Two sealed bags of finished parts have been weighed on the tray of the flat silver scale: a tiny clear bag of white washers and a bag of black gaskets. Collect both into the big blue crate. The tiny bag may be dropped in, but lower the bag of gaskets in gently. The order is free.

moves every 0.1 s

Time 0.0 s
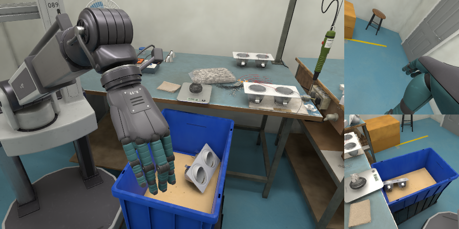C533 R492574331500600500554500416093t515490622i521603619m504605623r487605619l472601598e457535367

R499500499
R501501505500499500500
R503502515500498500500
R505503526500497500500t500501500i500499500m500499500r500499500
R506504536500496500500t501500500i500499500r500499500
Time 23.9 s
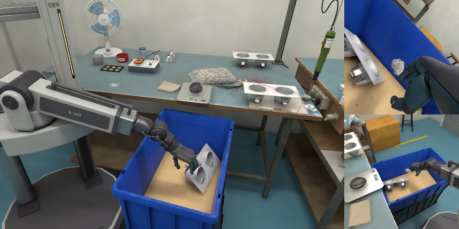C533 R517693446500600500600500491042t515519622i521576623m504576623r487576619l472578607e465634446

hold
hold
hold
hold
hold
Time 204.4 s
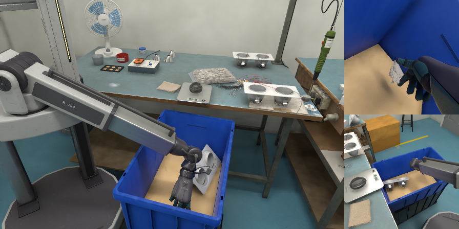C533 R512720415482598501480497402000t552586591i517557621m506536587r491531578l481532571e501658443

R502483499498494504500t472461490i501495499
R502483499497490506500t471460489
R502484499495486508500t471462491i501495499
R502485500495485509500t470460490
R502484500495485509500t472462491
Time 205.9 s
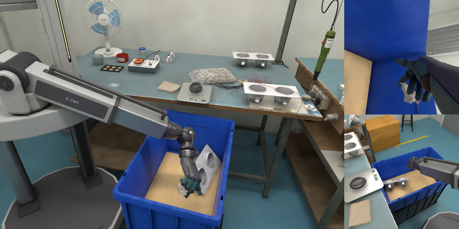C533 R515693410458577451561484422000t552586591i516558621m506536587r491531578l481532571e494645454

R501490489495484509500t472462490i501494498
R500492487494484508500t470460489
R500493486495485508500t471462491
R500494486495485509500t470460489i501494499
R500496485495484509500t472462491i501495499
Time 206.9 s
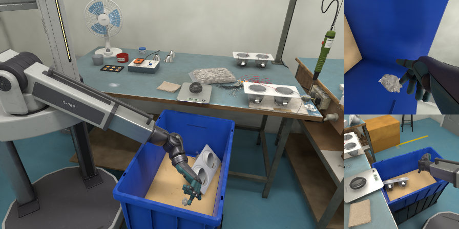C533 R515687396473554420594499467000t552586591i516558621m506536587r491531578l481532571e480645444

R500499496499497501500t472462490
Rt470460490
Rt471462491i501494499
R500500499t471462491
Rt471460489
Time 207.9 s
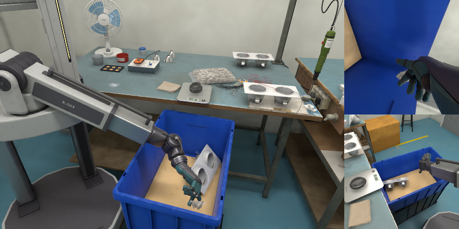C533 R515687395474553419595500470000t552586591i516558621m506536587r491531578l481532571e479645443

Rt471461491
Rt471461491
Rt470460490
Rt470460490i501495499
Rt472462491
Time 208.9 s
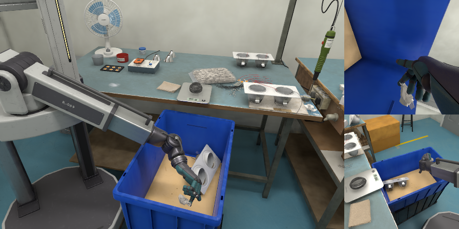C533 R515687395474553419595500470000t551586592i516558621m506536587r491531578l481532571e479645443

Rt472462490
Rt470460489
Rt472462491i501493498
Rt472462491
Rt472462490
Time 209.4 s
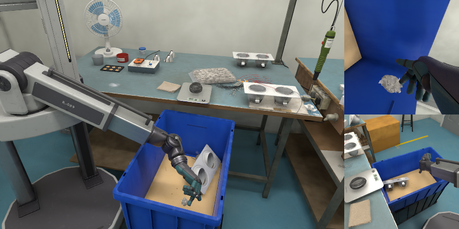C533 R515687395474553419595500470000t552586591i517555621m506536587r491531578l481532571e479645443

Rt470460490i501495499
Rt471462491i501494498
Rt471462491i501494498
Rt472462491i501495499
Rt472461490i501496499
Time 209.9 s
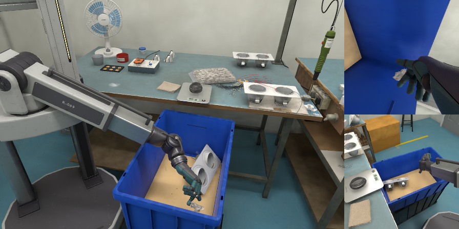C533 R515687395474553419595500470000t552586591i517554620m506536587r491531578l481532571e479645443

Rt470460490i501496499
Rt471462491i501496499
Rt471462491
Rt472462491
Rt472461490
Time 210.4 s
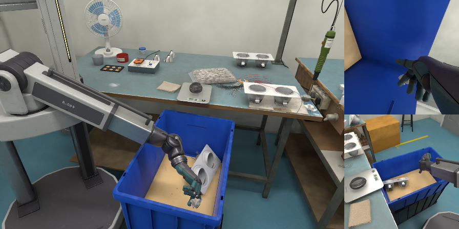C533 R515687395474553419595500470000t552586591i517557621m506536587r491531578l481532571e479645443

Rt470460490
Rt471462491
Rt471462491
Rt472462491
Rt472461490i501495499
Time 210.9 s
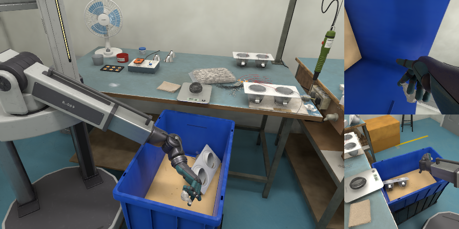C533 R515687395474553419595500470000t552586591i517557621m506536587r491531578l481532571e479645443

Rt470460490
Rt471462491
Rt471462491i501493498
Rt471460490
Rt472462491i501494498
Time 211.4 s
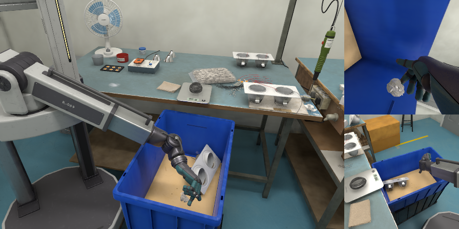C533 R515687395474553419595500470000t552586591i517556621m506536587r491531578l481532571e479645443

Rt472462491
Rt470460490i501495499
Rt471461491
Rt472461490
Rt471460489i501496499
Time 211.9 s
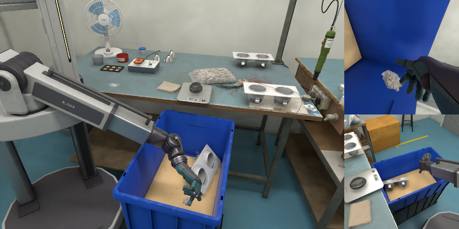C533 R515687395474553419595500470000t552586591i517557621m506536587r491531578l481532571e479645443

Rt470460490
Rt471462491i501495499
Rt470460489i501492498
Rt472462490
Rt470460489
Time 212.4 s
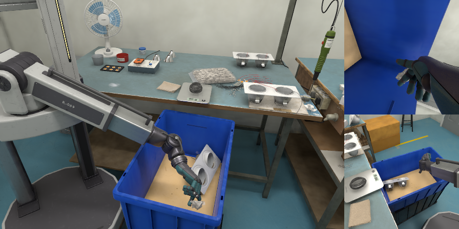C533 R516687395474553419595500470000t552586591i516557621m506536587r491531578l481532571e479645443

Rt470460489i501494498
Rt470460489
Rt471461489
Rt471460489i501495499
Rt473462489
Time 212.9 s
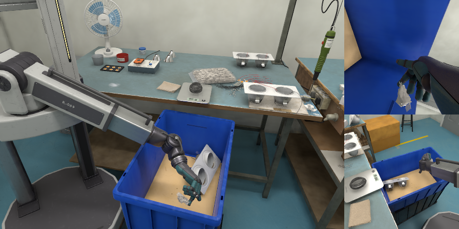C533 R515687395474553419595500470000t551586592i517555621m506536587r491531578l481532571e479645443

Rt473462489
Rt471460489i501495499
Rt471462491
Rt470460490i501495499
Rt472461490
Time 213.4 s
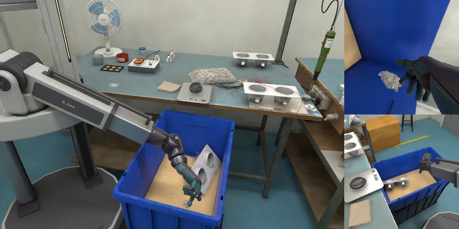C533 R515687395474553419595500470000t552586591i516557621m506536587r491531578l481532571e479645443

Rt472461490
Rt470460490
R500502497t471462491i501493498
R499506494t472462491
R498510491t470460489i501494499
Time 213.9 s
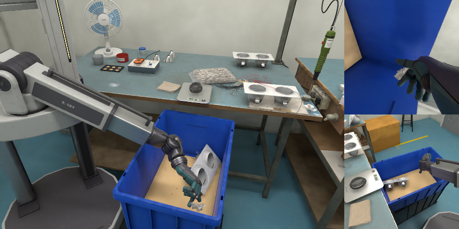C533 R515688394474553419595500470000t552586591i517556621m506536587r491531578l481532571e479646443

R498513489t471462491
R498514488t472461490
R498514488t470460489i501495499
R499512490t471462491
R499508493t470460489i501495499
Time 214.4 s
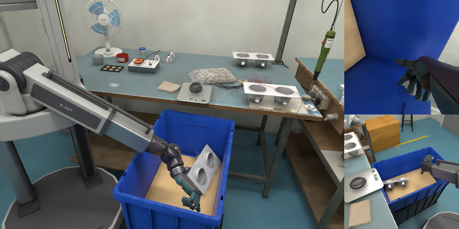C533 R515695389474553419595500470000t552586591i516558621m506536587r491531578l481532571e479652438

R499505495t472462491
Rt472462490i501494498
Rt470460489i501494499
Rt472462491
Rt470460489i501495499
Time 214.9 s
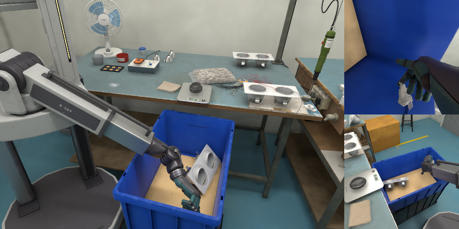C533 R514697388474553419595500470000t552586591i516557621m506536587r491531578l481532571e479653437

Rt472462491i501495499
Rt472462490i501494498
Rt470460489
Rt472462491i501495499
Rt470460489i501495499
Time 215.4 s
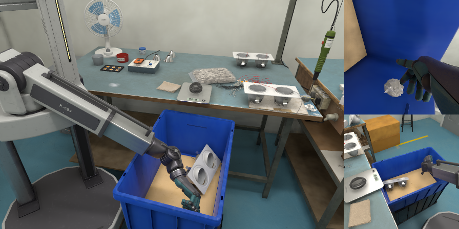C533 R514697388474553419595500470000t551586591i517556621m506536587r491531578l481532571e479653437

Rt472462491
Rt472462490i501494499
Rt470460489i501495499
Rt471461491
Rt472461490
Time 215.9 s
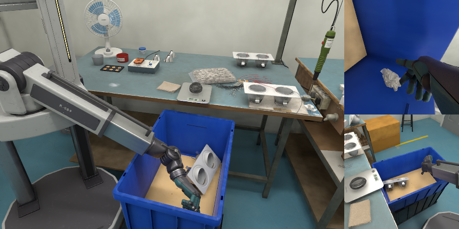C533 R514697388474553419595500470000t552586591i516558621m506536587r491531578l481532571e479653437

Rt472462491
Rt471462491
Rt470460490i501494498
Rt471461491
Rt472461490
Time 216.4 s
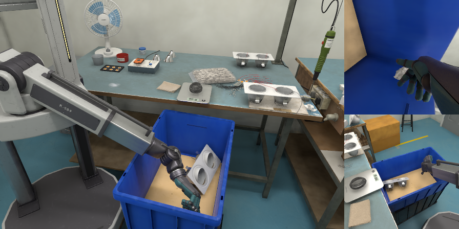C533 R514697388474553419595500470000t552586591i517556621m506536587r491531578l481532571e479653437

Rt471460490i501495499
Rt470460490i501495499
Rt472462491i501496499
Rt471460489
Rt472462490
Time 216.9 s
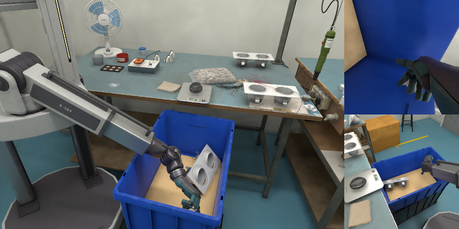C533 R514697388474553419595500470000t552586591i517556621m506536587r491531578l481532571e479653437

Rt470460490
Rt470460490
Rt472462491
Rt471460489
Rt471460489i501494499
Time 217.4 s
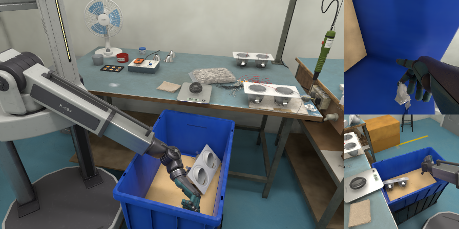C533 R514697388474553419595500470000t552586591i517556621m506536587r491531578l481532571e479653437

Rt472461490
Rt471460489i501493498
Rt470460489i501494498
Rt470460490i501496499
Rt471460489i501495499
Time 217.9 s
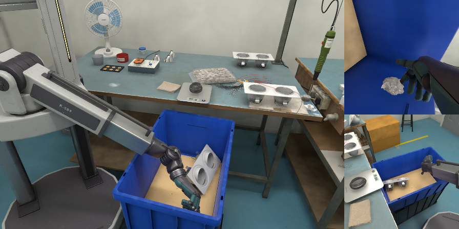C533 R514697388474553419595500470000t551586592i517556621m506536587r491531578l481532571e479653437

Rt473462490i501495499
Rt472461489i501494499
Rt472462490i501495499
Rt470460490
Rt471462491i501494499
